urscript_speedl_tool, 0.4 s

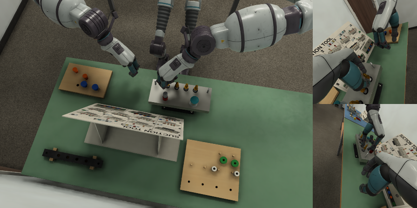R -157 872 515, 0 100 0, 73 0 -68, 32, tips 21 32 153, 34 84 155, 9 85 154. L 22 857 430, -5 100 -3, 83 6 56, 11, tips 22 -36 153, 23 -80 155, 9 -54 89. Base. Camera 1772, -3 93 36, 100 3 0

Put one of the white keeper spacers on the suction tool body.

speedl(in_tool([0.000, 0.000, 0.000, 0.00, 0.00, 0.00]), a=5) # right
rq_move(186) # right
set_thumb([0.000, 0.000, 0.000]) # right
set_index([0.000, 0.000, 0.000]) # right
set_middle([0.000, 0.000, 0.000]) # right
speedl(in_tool([0.002, -0.003, -0.017, 0.00, 0.00, 0.00]), a=5) # left
rq_move(232) # left
set_thumb([0.000, 0.000, 0.000]) # left
set_index([0.000, 0.000, 0.000]) # left
set_middle([0.001, 0.000, 0.004]) # left
set_base([0.000, 0.000, 0.000])
